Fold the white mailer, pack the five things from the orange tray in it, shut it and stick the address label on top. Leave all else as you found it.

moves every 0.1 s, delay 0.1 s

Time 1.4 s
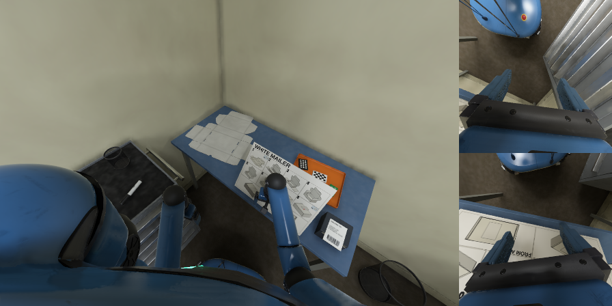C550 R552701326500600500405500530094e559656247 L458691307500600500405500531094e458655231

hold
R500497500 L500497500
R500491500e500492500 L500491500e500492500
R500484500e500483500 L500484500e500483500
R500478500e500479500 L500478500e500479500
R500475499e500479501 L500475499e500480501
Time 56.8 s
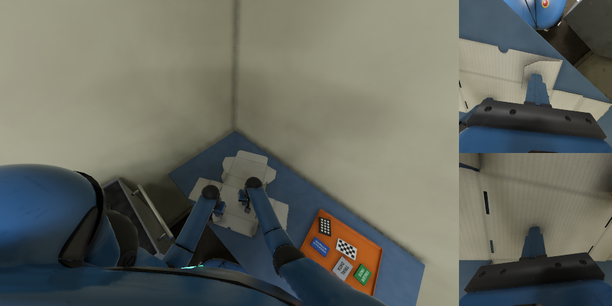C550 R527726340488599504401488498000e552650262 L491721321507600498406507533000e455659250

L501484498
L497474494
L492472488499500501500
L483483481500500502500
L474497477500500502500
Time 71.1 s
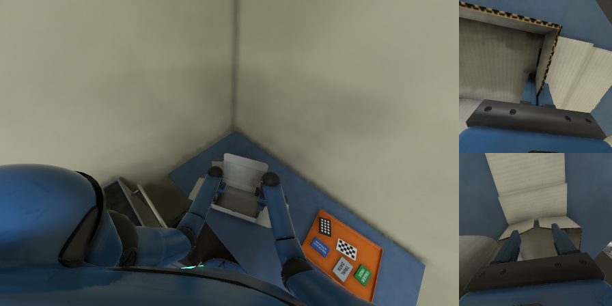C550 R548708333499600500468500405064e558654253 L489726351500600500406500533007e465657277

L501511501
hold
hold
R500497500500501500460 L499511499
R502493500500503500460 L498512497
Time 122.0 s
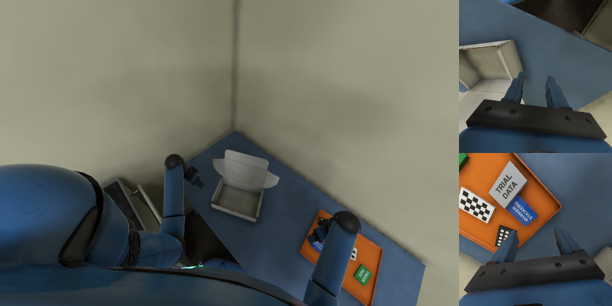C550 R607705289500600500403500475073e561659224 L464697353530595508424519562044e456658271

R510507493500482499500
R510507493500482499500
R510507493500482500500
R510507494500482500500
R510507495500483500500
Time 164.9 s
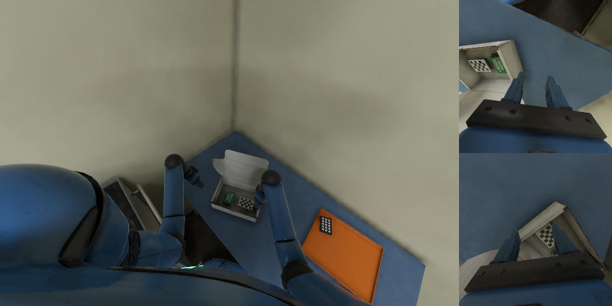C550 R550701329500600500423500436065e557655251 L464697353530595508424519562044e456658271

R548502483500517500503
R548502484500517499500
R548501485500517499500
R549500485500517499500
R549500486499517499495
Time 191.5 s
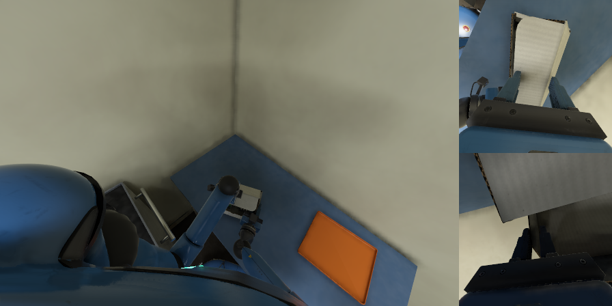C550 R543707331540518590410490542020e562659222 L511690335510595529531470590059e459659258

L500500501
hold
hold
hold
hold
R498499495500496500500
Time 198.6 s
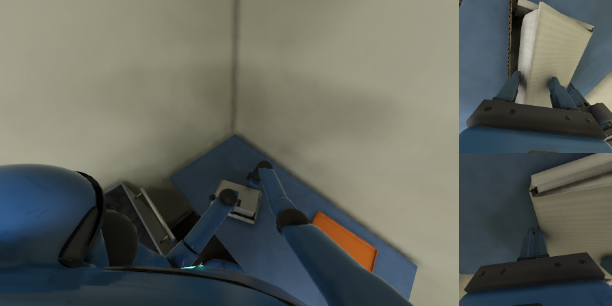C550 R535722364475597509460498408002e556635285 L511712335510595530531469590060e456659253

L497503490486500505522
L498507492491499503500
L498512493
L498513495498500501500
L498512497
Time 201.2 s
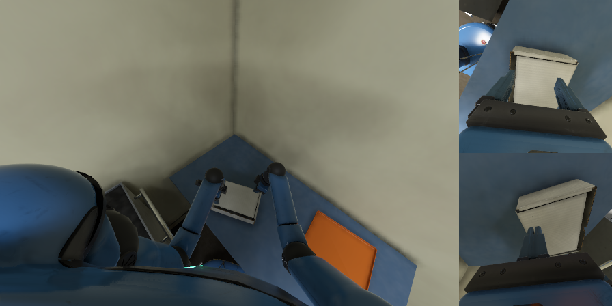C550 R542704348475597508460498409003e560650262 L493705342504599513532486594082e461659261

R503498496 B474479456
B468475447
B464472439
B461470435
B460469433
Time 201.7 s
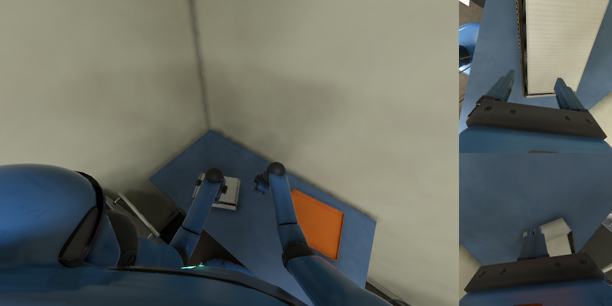C550 R542704348475596508460498409003e559650263 L492705343504599513532486594082e460659262

B461470435
B464472439
B468475445
B474479455
B481484467
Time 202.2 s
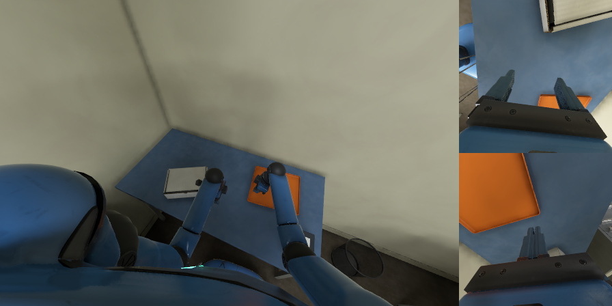C550 R541704349475596509460498408003e559650264 L492705343504599513532486594082e460659263

B489490479
hold
hold
hold
hold
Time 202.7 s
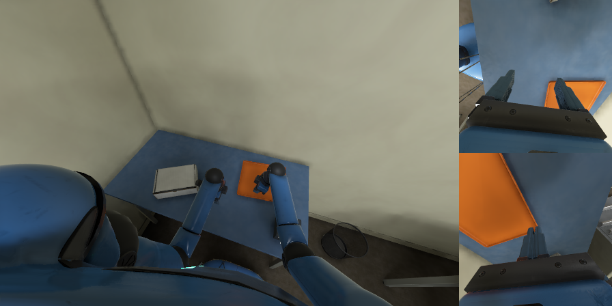C550 R542704348475596509460498408003e559650263 L492705343504599513532486594082e460659262

hold
hold
hold
hold
hold
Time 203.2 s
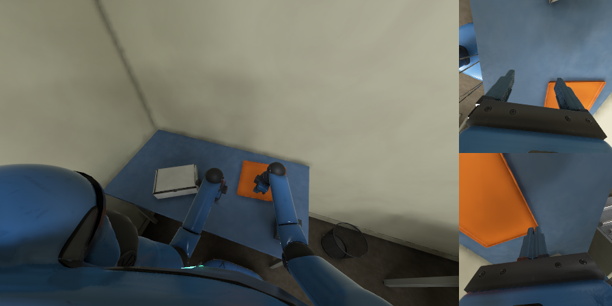C550 R542704349475596509460498408003e559650264 L492705343504599513532486594082e460659262

R502500493502500498506
R506498482506500496515
R510497468510500494500
R513496456513500492527
R514496451515500491500
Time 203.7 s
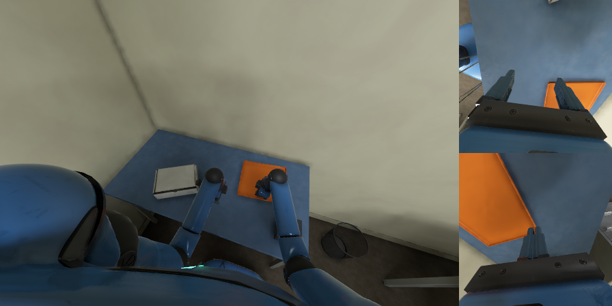C550 R544704340481597517460508409008e560655250 L492705342504599513532486594082e461659261

R515496451516500490518
R515497453516500490500
R515499454515500490500
R517503454515500490500
R519506454516501490500
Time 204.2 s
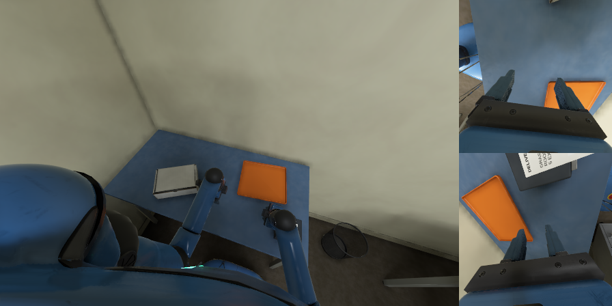C550 R553702314498590544464541416040e563658208 L492705343504599513532486594082e460659262

R520508454516501490500
R519508456515500491505
R515507465512500493500
R512507475509500494500
R511506480508500494500
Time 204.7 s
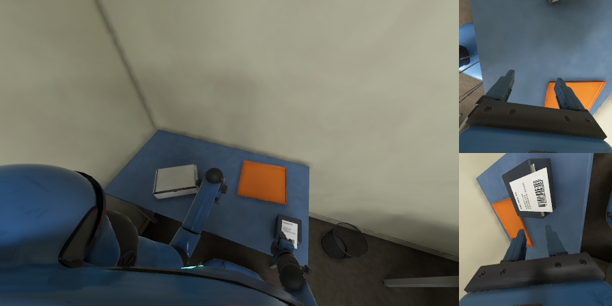C550 R562705290513573567473568431041e572644175 L492705343504599513532486594082e460659262

R510506480508500495497
R511507483508500496500
R513508485507500495500
R514509486507501495507
R513509488507501495500
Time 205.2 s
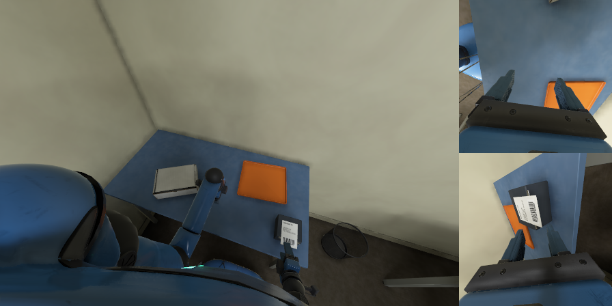C550 R568709280519561577481579442043e580636167 L492705343504599513532486594082e460659262

R510507492506500496500
R508504495504500498500e481499492
R506503496503500498500e468499490
R504503496503500498500e464500491
R502502497e476500495
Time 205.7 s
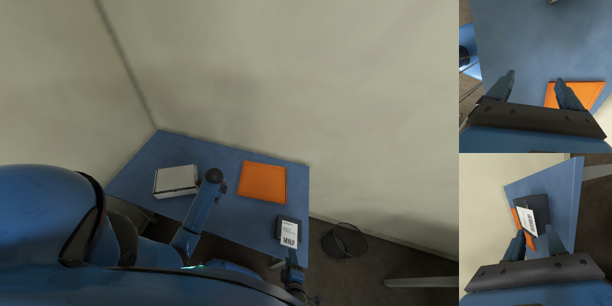C550 R574713275523551583486586450042e575635164 L492705343504599513532486594082e460659262

R501501498
hold
hold
hold
hold
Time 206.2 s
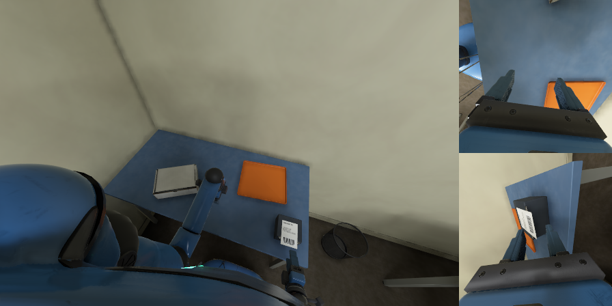C550 R574713274523550583487587452042e569635163 L492705343504599513532486594082e460659262

R500501506e469504502
R501503512e454507507
R502503515
R502504519
R503504521
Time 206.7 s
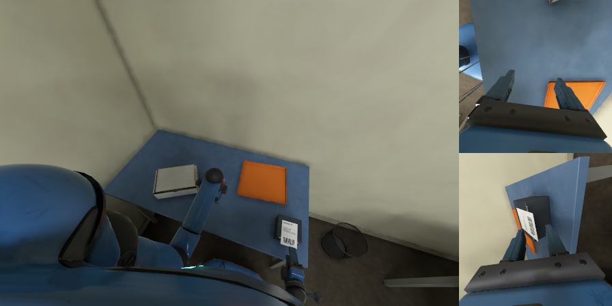C550 R575715279524550583487587452042e556638166 L493705343504599513532486594082e461659262

R504502518
R505501514
R503500511
R501499507
R501499504
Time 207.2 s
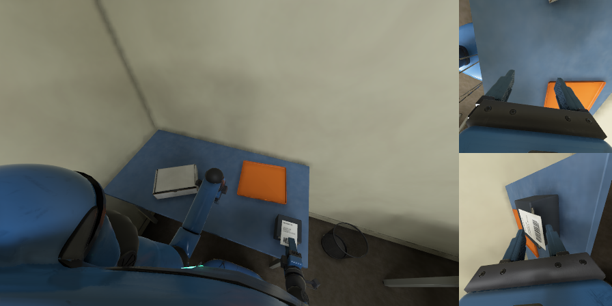C550 R577716288524550583487587452042e553643172 L492705343504599513532486594082e460659262

hold
hold
R500500499500500500460
R500500499500500500460
R500500500500500500460
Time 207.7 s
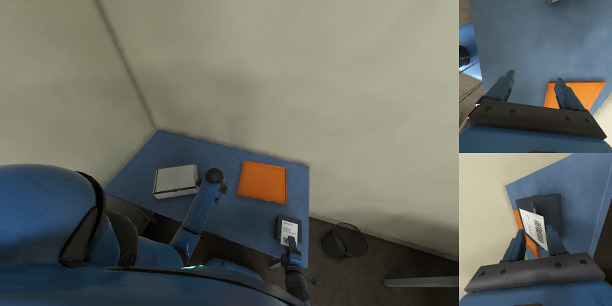C550 R577716289524550583487587452042e553643173 L492705343504599513532486594082e460659262

R500500500500500500464
hold
hold
hold
hold
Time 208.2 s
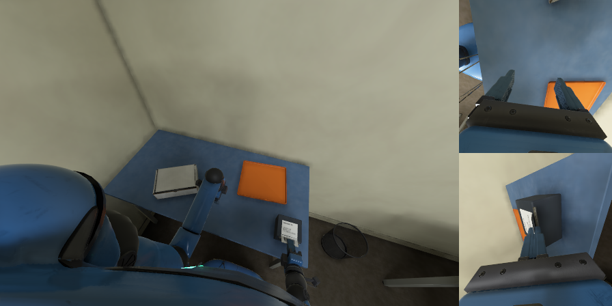C550 R577716289524550584486587452000e552643173 L492705343504599513532486594082e460659262

R499495498
R499488496
R497481493
R496477491
R496479491
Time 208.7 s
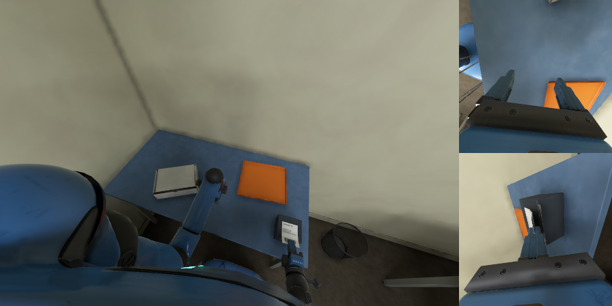C550 R577711287524550583486587452000e554641170 L492705343504599513532486594082e460659262

R496482492
R496484493
R496485493500500500500
R495486493
R494487494
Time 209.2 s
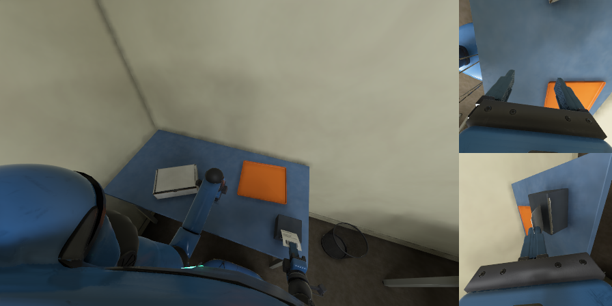C550 R574701282523550583487586451000e562635162 L492705343504599513532486594082e460659262

R494487494
R495488494
R497492497
hold
hold
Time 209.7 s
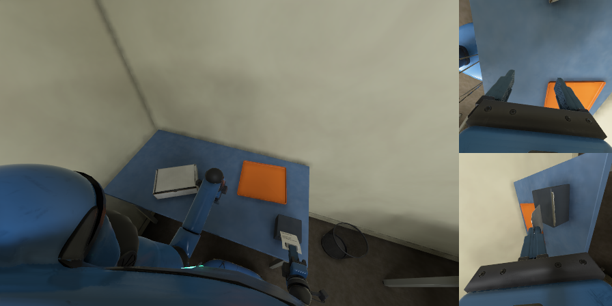C550 R571695279523550583487586452000e590631165 L492705343504599513532486594082e460659262

hold
hold
hold
R501500500
R501500499
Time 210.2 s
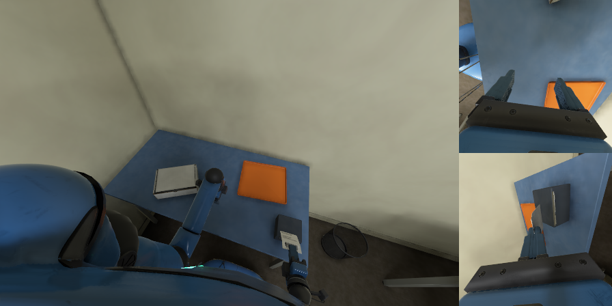C550 R571694280523550583487587452000e591632166 L493705343504599513532486594082e461659262

hold
R500500500
hold
hold
B500501504
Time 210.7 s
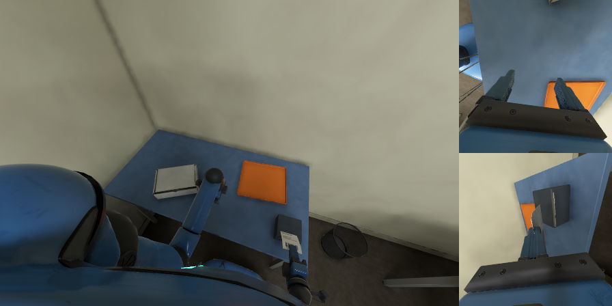C550 R572695279523550583487587452000e589631165 L492705343504599513532486594082e460659262

B501504515
B503507530
B505511544
B505514555
B505517563
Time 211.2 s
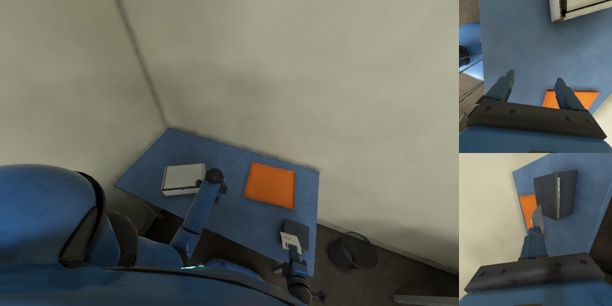C550 R571695280523550583486587452000e588631166 L492705343504599513532486594082e459659263

B506517567
B506517567
B505516563
B505514555
B504510543
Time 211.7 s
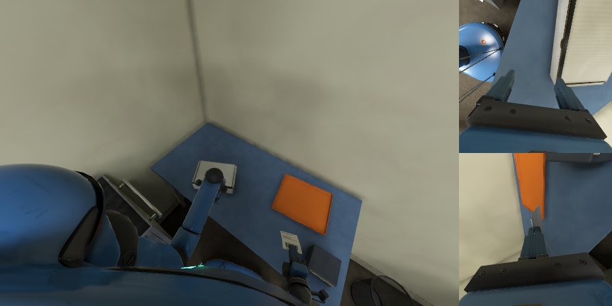C550 R572695279523550583487586452000e589631165 L492705342504599513532486594082e461659261

B503507529
B501504514
hold
hold
hold
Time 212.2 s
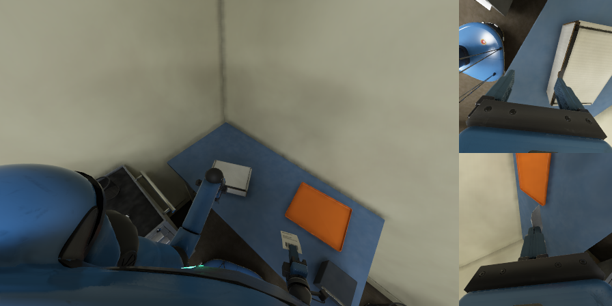C550 R572694279523550583487586452000e590631164 L493705342504599513532486594082e461659261

hold
hold
R495500508 L494500507500500499494
R490499516 L489498514499499499476
R484498527499500500500 L482497524498499499500
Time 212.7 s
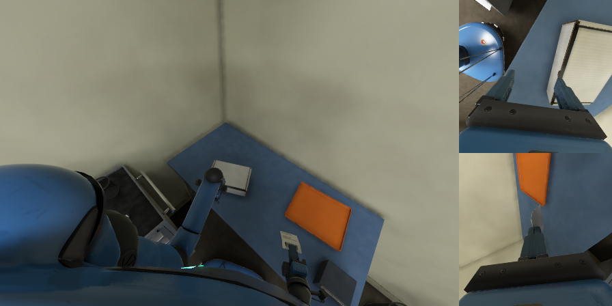C550 R571695281523550583487587452000e590632166 L492705344505599513532486594082e461659262

R478498536 L475496534498499498460
R474499541499499500500 L470496538498499497464
R473499543498499500500 L470496539498499497463
R472499542 L475496541499498498500
R472498541499499501500 L482497542499498498482
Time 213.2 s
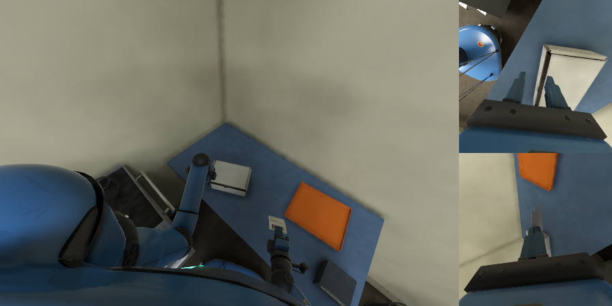C550 R559694300523552582487586450000e583646183 L478703362509599509530489595034e461656278

R474499542 L492499543498498497500
R475499542 L499500544498498497492
R474500543 L501501544499499498500
R473500543501500500500 L501501542499499498500
R473500542 L500500532499499498500
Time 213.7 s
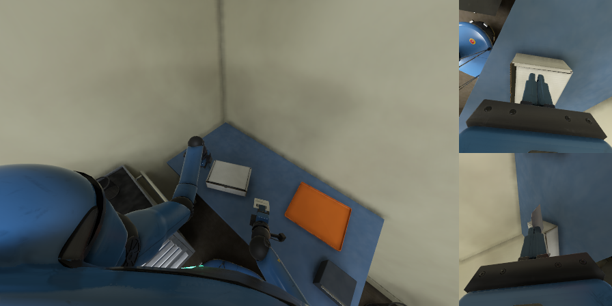C550 R544694324522553582487585449000e570657207 L473703386514599506526491596005e461646303

R473500542 L500500520500499499500
R473500541 L501500509
R473500541501500500500 L501499502500500500504
R474500541 L500499499500500500504
R474500541 L500499500501500500504
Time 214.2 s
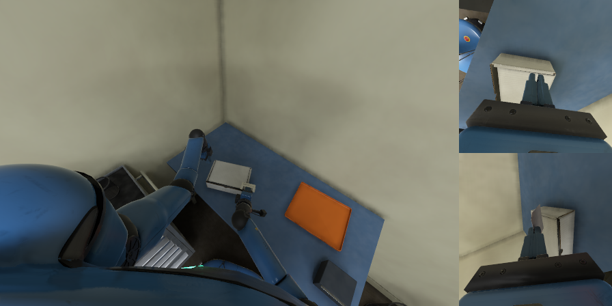C550 R529694348522551583487586451000e557658231 L474703396516599504525492597005e461638314

R474501541501499500500 L500500500500500500504
R475502539
R478504533
R481507528 L501499499
R485510522 L507501499
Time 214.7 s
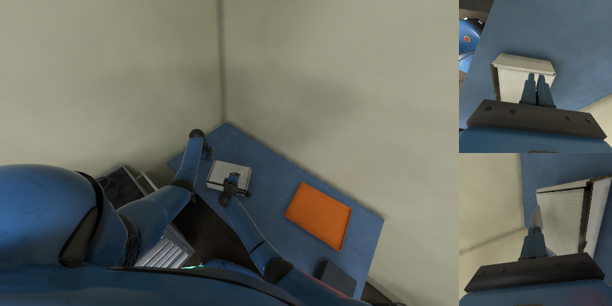C550 R515695370522550584487587452000e543652253 L474703396516599504525492597008e461638314

R489511517500500500500 L515503499501500501503
R494510509 L524505499501500503503
R498508502 L532507498501500504503
R499511495 L536508497501500504495
R498514491 L536508496501500503500
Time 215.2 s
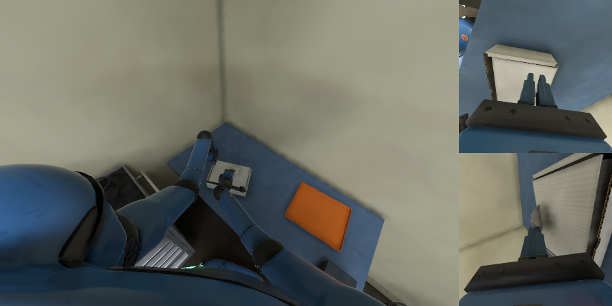C550 R510701378522550584488587452000e536645264 L484706396512599506525491596011e467638313

R497516490 L536507496501500503500
R497517492 L536508496501500504500
R498516494 L536508497501500503500
R499515496 L534507498501500503500
R500514497 L527506498501500503500
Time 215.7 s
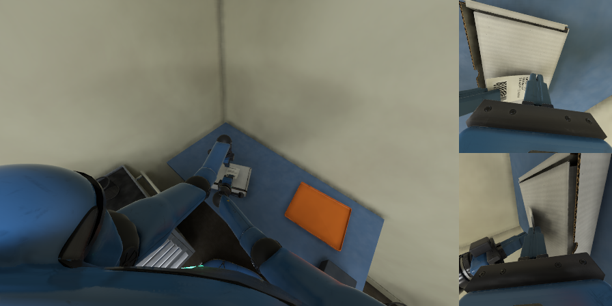C550 R509710374522550584487587452000e534644265 L504711394505600507526492596002e477634315

R500512498 L518504498
R500506499 L508501499
hold
R499500500
hold
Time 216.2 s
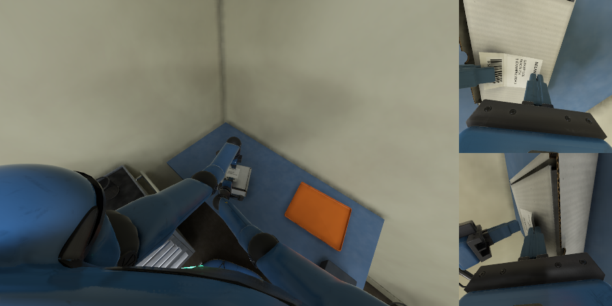C550 R508715373522550584487587452000e532642268 L513712393503600508526491596002e483631317

hold
R500499500500500500514 L501507500
R500499500500500500510 L501514499
R500499500 L500513500
R500498499 L500510500
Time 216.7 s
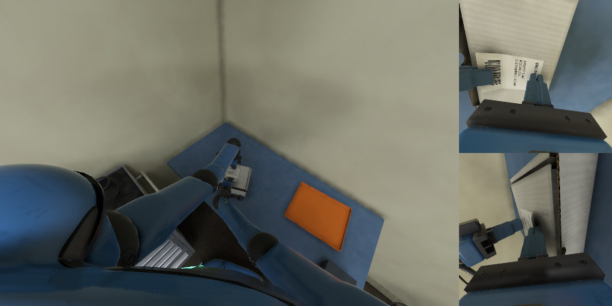C550 R508715374522550584487587452007e532642268 L513716393503600508526492596002e483629319

R499497495 L500505501
R499493491500500500503 L500503499
R501491486499500500500 L499498495
R507491486498500501508 L498492492
R520491486497500501500 L498493494
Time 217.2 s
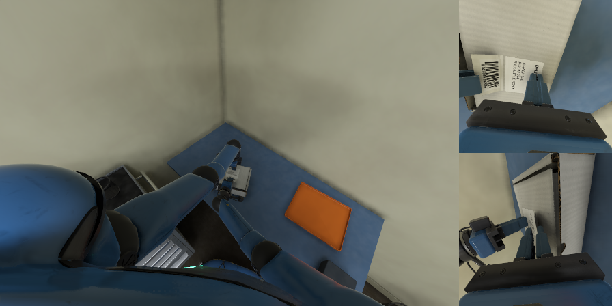C550 R508712370522551583487586451010e535647262 L513717393503600508526492596002e484629319

R534490486495500501514 L499497495
R541487486494500501500 L497501486
R543483486495500501508 L494504476
R545480486495500502500 L495507482
R545479487494501502507 L498507494
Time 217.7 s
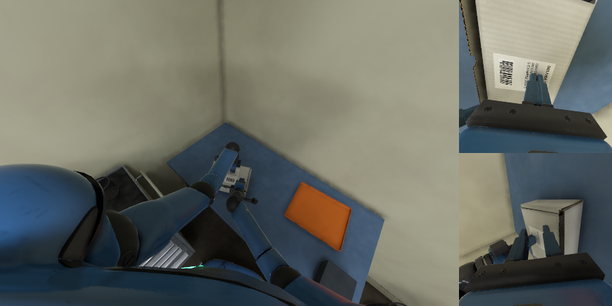C550 R526705362520559578485581443033e549655245 L510716385503600508526491596002e480639308

R544478488494501501500 L500505499
R541479490495502502500 L500502500
R530480493498506507500 L499497496
R519480497500509511500 L497493490
R513479498501511512500 L495495480
